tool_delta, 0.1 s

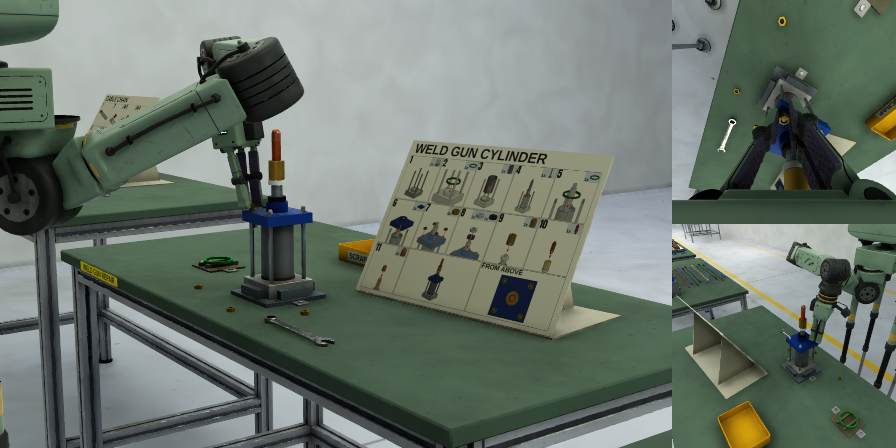R -157 234 1669, 15 99 -2, 43 -4 90, 13. Base. Camera 408, 0 17 99, 100 0 0

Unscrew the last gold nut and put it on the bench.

R500497500500500456497 B500500500
